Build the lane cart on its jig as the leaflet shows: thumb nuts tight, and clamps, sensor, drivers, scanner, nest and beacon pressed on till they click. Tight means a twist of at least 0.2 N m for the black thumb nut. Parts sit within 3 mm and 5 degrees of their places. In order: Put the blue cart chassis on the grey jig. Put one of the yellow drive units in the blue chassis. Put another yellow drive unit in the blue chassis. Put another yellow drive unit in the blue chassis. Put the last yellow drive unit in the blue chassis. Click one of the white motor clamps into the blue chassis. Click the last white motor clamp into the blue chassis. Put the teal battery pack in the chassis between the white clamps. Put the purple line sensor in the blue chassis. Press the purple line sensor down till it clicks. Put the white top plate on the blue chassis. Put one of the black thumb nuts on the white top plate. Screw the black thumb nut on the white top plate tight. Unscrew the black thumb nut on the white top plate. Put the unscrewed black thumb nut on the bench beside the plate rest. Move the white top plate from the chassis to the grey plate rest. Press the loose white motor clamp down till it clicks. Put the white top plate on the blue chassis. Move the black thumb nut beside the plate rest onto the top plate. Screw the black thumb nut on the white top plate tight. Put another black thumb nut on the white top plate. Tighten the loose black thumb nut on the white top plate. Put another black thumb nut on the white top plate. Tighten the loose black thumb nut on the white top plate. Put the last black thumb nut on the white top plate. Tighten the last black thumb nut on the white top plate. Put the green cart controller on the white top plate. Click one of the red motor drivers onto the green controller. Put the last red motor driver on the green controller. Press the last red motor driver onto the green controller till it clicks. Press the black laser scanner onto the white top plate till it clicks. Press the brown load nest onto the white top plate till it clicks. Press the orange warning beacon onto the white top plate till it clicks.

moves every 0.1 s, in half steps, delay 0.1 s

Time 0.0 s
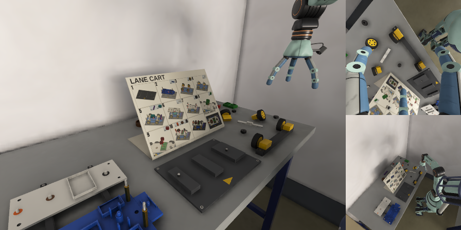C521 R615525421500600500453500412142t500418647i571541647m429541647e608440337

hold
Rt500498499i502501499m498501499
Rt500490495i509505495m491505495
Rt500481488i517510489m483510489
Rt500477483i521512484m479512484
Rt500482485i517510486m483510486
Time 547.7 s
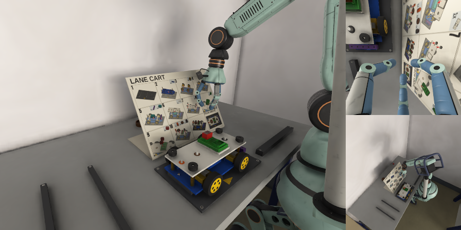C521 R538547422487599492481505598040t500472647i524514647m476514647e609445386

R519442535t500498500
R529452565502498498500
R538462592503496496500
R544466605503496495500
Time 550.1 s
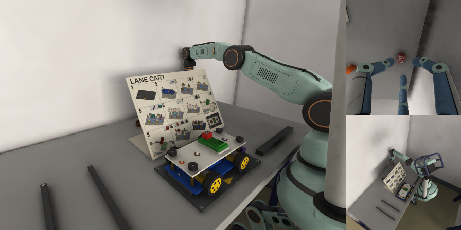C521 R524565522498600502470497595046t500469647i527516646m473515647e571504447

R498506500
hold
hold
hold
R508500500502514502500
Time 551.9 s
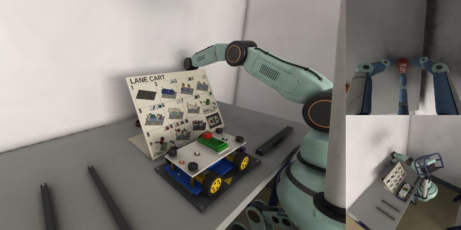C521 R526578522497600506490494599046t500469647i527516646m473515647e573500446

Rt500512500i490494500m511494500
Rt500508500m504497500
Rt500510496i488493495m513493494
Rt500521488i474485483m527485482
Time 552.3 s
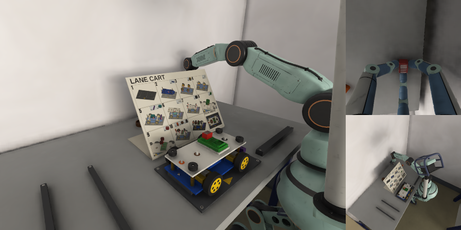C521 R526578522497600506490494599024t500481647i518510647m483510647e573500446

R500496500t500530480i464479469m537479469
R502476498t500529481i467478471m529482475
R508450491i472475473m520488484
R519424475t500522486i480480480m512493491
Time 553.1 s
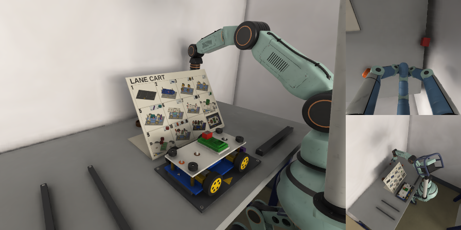C521 R533558514496600506490494599002t500495642i497506639m512493629e579481437

R500502500498500498500
Ri503499501
R500500498
hold
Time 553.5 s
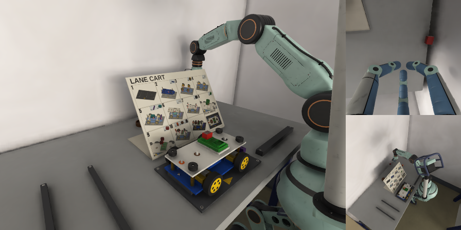C521 R534556512497600505490494599014t500485647i513509646m487507646e580479435

hold
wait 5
Rt500502500i502501500m498501500
Rt500505500i512507500m488507500
Ri512507500m488507500
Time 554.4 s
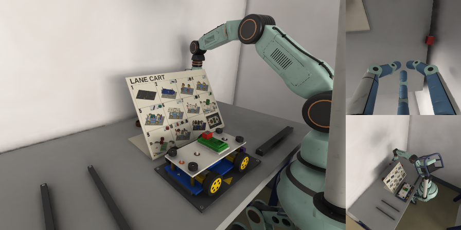C521 R534556512497600505490494599016t500486646i515509647m486508647e580479435

Ri511506500m489507500
hold
hold
hold
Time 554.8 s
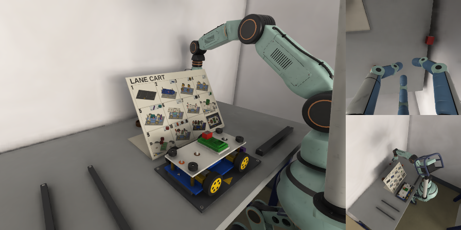C521 R534556512497600505490494599032t500490646i527515647m473516647e580479435

Rm499500500
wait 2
R478512510504484503500
R451524519509468506500
R427536528513452507500
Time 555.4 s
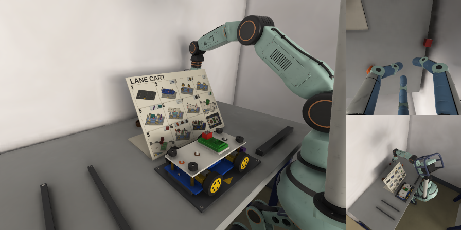C521 R531557513495600507482492598033t500490646i527516647m472516647e579480436

R417542534517444508500
R433550529513456505500
R459550518510476502500
R479540512505488503500
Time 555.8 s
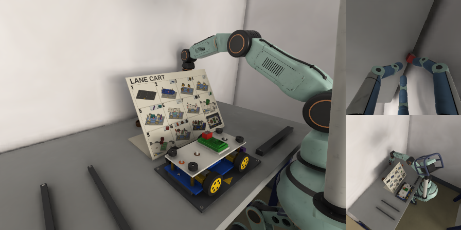C521 R516567519488598513451483585033t500490646i527516647m472516647e572491440

R493526507
hold
R500504500
hold
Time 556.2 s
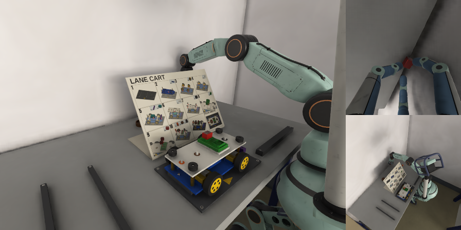C521 R514572521487598514449481584033t500490646i527516647m472516647e571495441

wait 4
R500502500
R499506504
R497510505500502498500
R497512504
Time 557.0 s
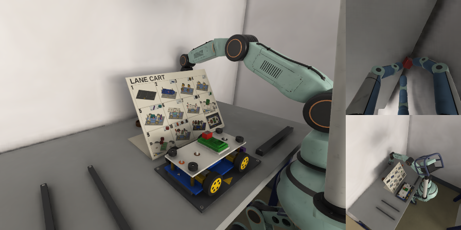C521 R514572521487598514449481584033t500490646i527516647m472516647e571495442

R498512502
R498510502
R498512502
R500512502
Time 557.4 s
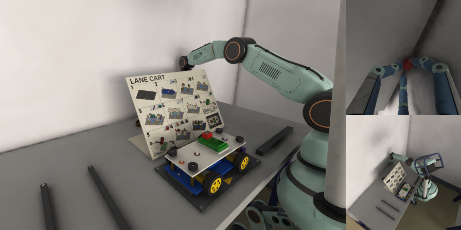C521 R513575521488598514449481584033t500490646i527516647m472516647e570497442

R500510502
R500510502
R498510502
R498510502
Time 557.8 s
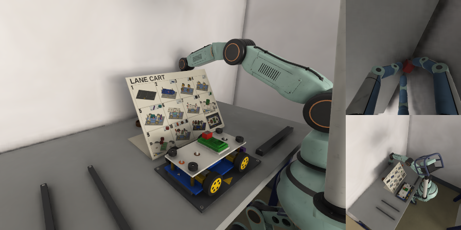C521 R513577522488598515449481584033t500490646i527516647m472516647e569499443

R498512502
R500512502
R500508500
R500504500
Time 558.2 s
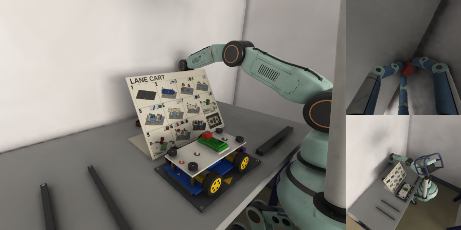C521 R513580522488598515449481584033t500490646i527516647m472516647e569500443

hold
Rt500500501
Rt500498501i499499500m502499500
Rt500500501i497498501m503498501
hold
Ri497498501m503498501
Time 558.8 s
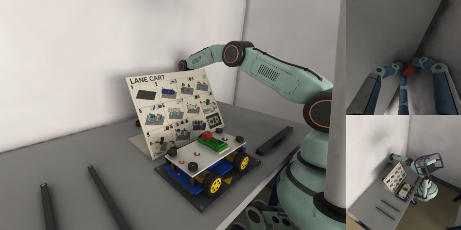C521 R513580522488598515449481584030t500490647i526515647m474515647e569500444

Rt500499500i496498500m504498500
Rt500498500i496498500m504498500
Ri495497499m505497499
Rt500497500i495497499m505497499
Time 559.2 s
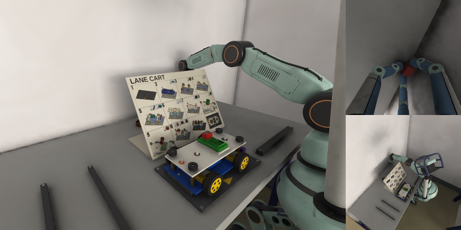C521 R513580522488598515449481584024t500491646i522512648m478513648e569500444

Rt500497501i495498499m505497499
Rt500497502i495498499m505498499
Rt500499501i495498499m505498499
Rt500500501i494499499m506499499
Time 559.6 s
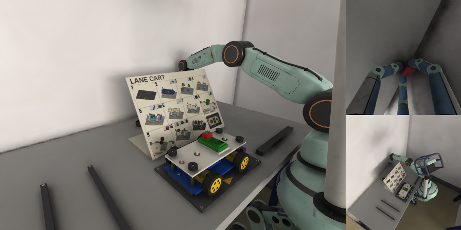C521 R513580522488598515449481584020t500490647i519510647m481510647e569500444

Rt500500501i493499498m507500498
Ri492499498m508500498
R506498493t500500501i491500497m509500497
R516490481
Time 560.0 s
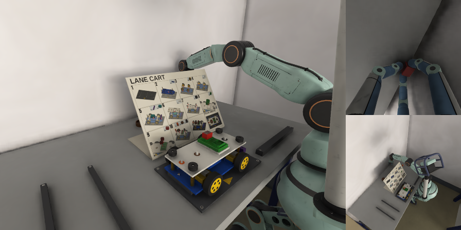C521 R513580522488598515449481584019t500491647i519510648m481511648e569500443

R527484467t500499499i497499498m503498498
R535480458500498500500t500500499i496499498m504498498
R537480461500494500500
R531480468498490500500
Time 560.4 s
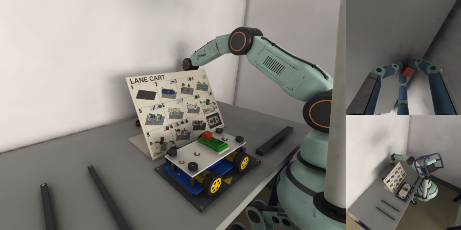C521 R519577515487598515448481583019t500490647i519510647m481509647e573489439

R540486465496476497500
R556490456497454495500i496499498
R565494454499444496500
R562498458498446498500
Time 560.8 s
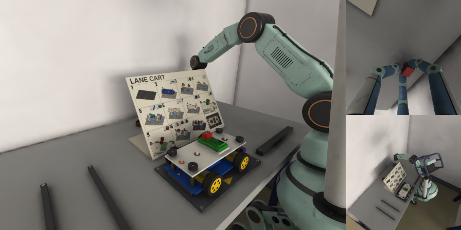C521 R531574505485598510425482564019t500490647i519510647m481509647e581475432

R557500463496452499500
R552500466496456499500
R559502463498454500500
R571502453500450500500
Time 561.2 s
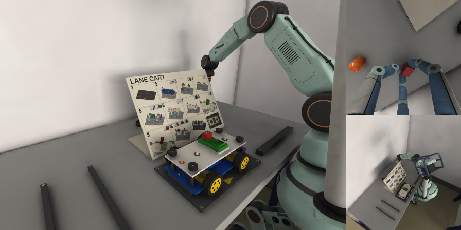C521 R542574497483599504409483538019t500490647i519510647m481509647e585470429

R581502445500452502500
R583502444500458502500
R583502446500468500500
R583502444498478500500
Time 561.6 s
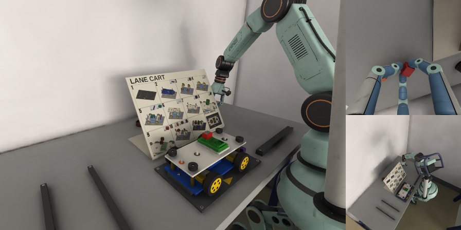C521 R559575486481598499402481506019t500490647i519510647m481509647e593462422

R583502442498486500500
R583502444
R578504447
R569508453
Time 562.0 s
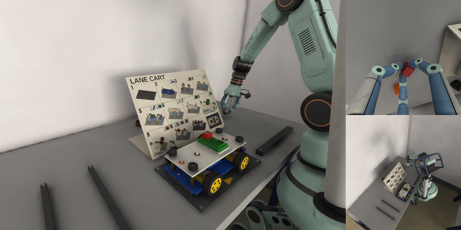C521 R577575473481598497402481498019t500490647i519510647m481509647e600455414

R550512465
R528512481
R512508492
R505504497
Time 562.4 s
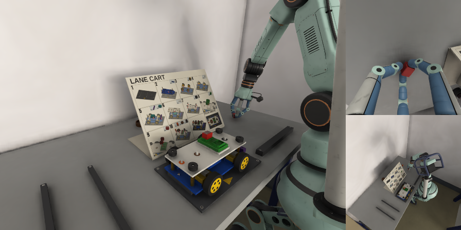C521 R587577467481598497402481498019t500490647i519510647m481509647e604452410

hold
hold
hold
R500504500
R500508500
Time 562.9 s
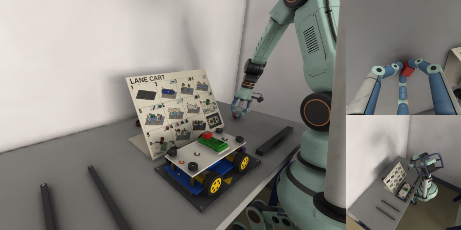C521 R587578466482598497402481498019t500490647i519510647m481509647e604452410

R500510500
R500512500
R500510500
R498508500
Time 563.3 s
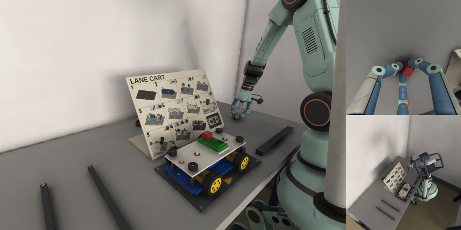C521 R587580466482598497402481498019t500490647i519510647m481509647e603453412

R500500500
hold
Rm504499498
hold
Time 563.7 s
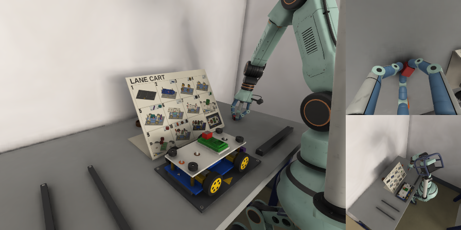C521 R587580466482598497402481498019t500491646i519510647m481509647e603453412

Rt500499500i496499498
Rt500498501
Rt500499500i504502500m496502500
Ri503502499m497502499
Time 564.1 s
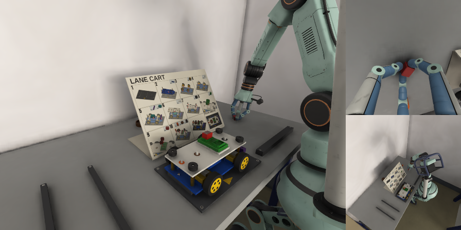C521 R587580466482598497402481498019t500490646i519509646m481509646e603453412

Ri503502499m497502499
Ri504503500m496502500
Ri505503501m495503501
hold
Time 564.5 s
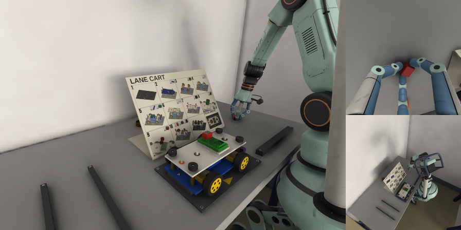C521 R587580466482598497402481498026t500490646i524512646m476511646e603453412

hold
hold
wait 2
R504470501496522497500
R510438502493546496500
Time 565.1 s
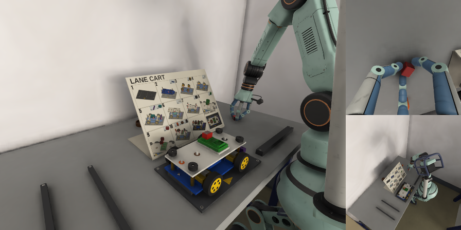C521 R587580466482598497402482500030t500490646i527514646m473513647e604452410

R516410503489566494500i501501500m499501500
R518394504485584493500i501502500m499502500
R513400505486594491500m499502500
R505420503486596491500
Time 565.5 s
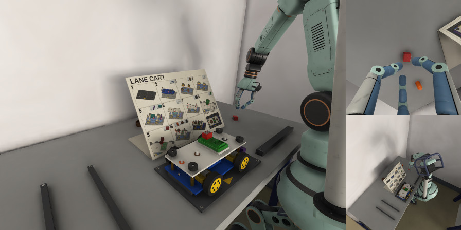C521 R590562467484599497411487544032t500490646i527514646m473514647e606448400

R496448501487590491500m500501500
R488474500489580494500
R484488501491578494500
R482496498493578494500
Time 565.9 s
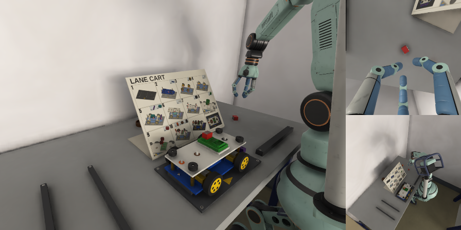C521 R590550467488599498458497591033t500490646i528516646m473516647e607446393

R478500498493586493500
R476500497493590493500
R478500499495584495500
R482502498495574495500
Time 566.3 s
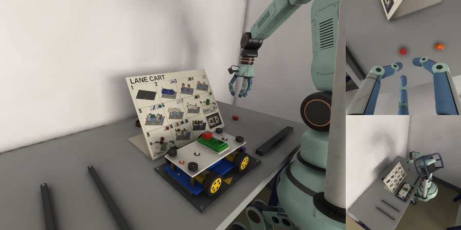C521 R585549467493600498520503598033t500490646i528516646m473516647e606446393

R482510498497574495500
R484522499497582495500
R486540497497590495500
R492554500499592494500
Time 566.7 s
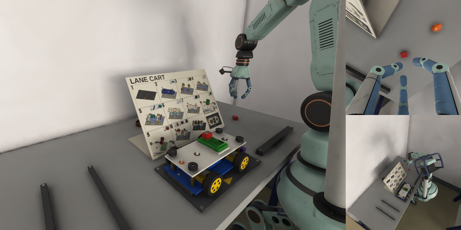C521 R582552466496600499572504570033t500490646i528516646m473516647e605447395

R494558499499584494500
R498552500501566496500
R498538500500546498500
R498524498500526498500
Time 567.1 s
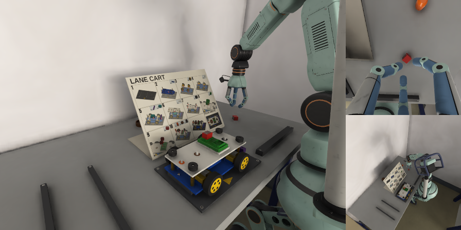C521 R580563467500600499599501516033t500490646i528516646m473516647e602449401

R500510498
R500502500502502500500
hold
hold
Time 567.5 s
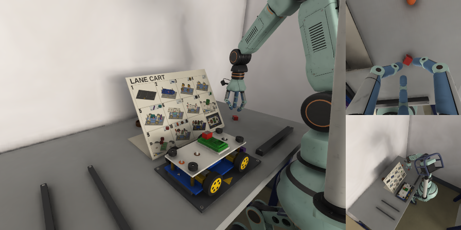C521 R580567466500600500600500504033t500490646i528516646m473516647e602450402

hold
R504522501
R506546499
R504554501
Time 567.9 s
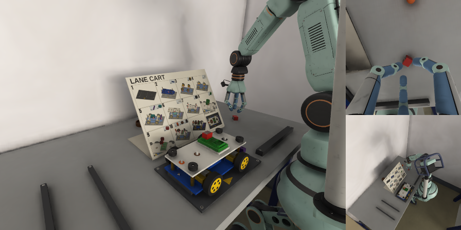C521 R581570466500600500600500504033t500490646i528516646m473516647e601450403

R502552500
R500538500
R500522500
R500510498
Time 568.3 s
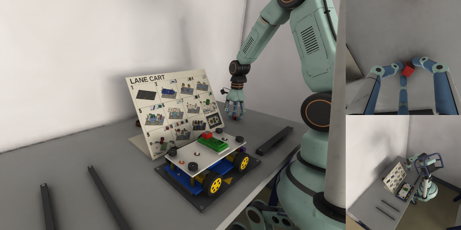C521 R581580466500600500600500504033t500490646i528516646m473516647e599453410

hold
R500500500500498500500
hold
hold
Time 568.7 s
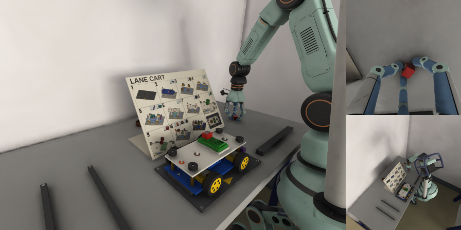C521 R581580466500600500600500505033t500490646i528516646m473516647e599454411

Ri497499501m503498501
hold
Ri497498501
Ri497498501m503498501
Ri497498500m504498500
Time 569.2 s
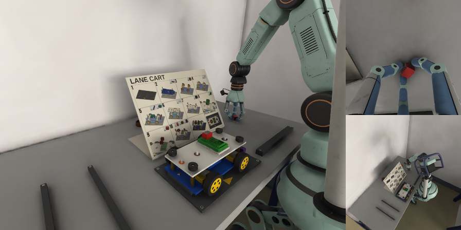C521 R581580466500600500600500505029t500490646i525514647m475514648e599454411

Ri496498500m504498500
Ri496498499m505497499
Ri496498499m505497499
Ri496497499m505497499
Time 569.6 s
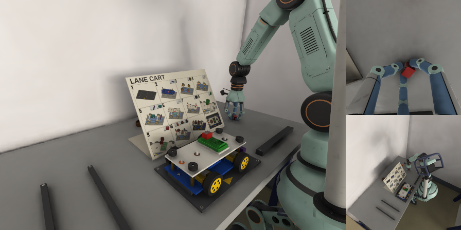C521 R581580466500600500600500505022t500490646i521512647m480511647e599454411

Ri496498500m505498499
Rm505498499
Ri496500501m506499499
R500496500500500502500i495500500m507499498
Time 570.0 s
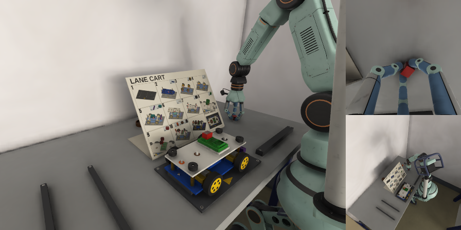C521 R581580466500600500600500505020t500490646i520511648m482510648e599454411

R502478498498500518500i493500498m509500497
R506458499499500536500i491500497m509500497
R513446497497502553500
R515446495495500564500
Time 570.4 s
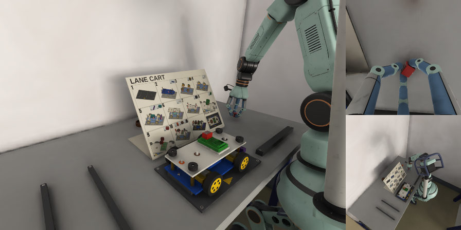C521 R581574466481598499598519505020t500490646i520512649m483510648e602451407

R515464497498500561500
R515488495497500553500
R520500492495500556500
R522506490496500560500
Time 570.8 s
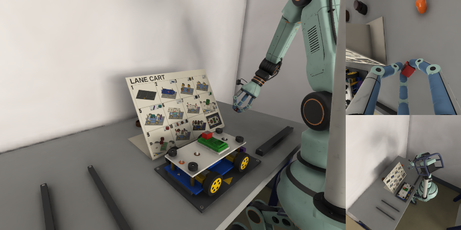C521 R584567465441581497581559504020t500490646i520512649m483510648e609451408

R520512492498500559500
R516522493496500558500
R511534494497500556500
R509542498498500549500
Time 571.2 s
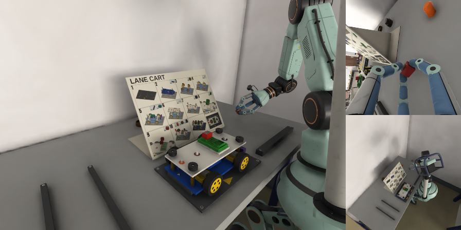C521 R587570463410544496544590502020t500490646i520512649m483510648e623465433

R505538497499500536500
R500526498498500522500
R498512498498500510500
hold
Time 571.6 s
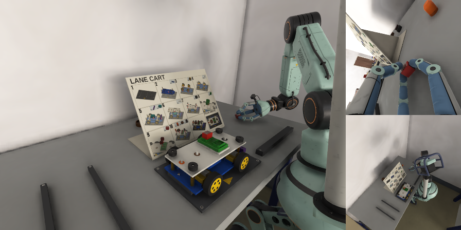C521 R588576463404526495526596501020t500490646i520512649m483510648e628477444

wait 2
R500502500
R500508500
R500510500
R500512500
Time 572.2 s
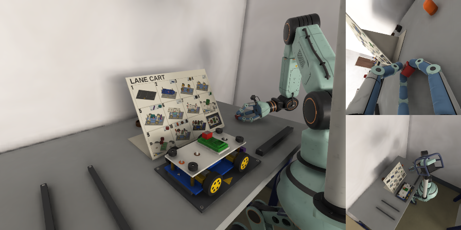C521 R588576463404526495526597501020t500490646i520512649m483510648e629478446

R500512500
R500510500
R500498500i492501498
Ri494503499m507500498
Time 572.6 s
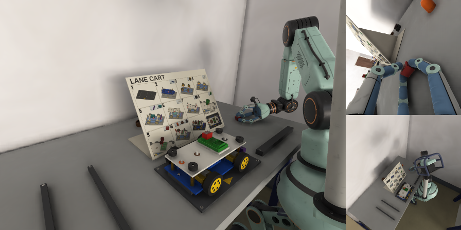C521 R588579463403526495526597501019t500490646i520509648m483509648e629480447

hold
Ri494500498
hold
hold
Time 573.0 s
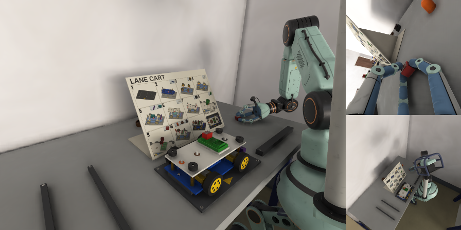C521 R588578463404526495526597501020t500490646i521511649m483510648e629479446

Ri504503500m497502499
hold
Ri504503500
Rt500501500i505503501m496502500
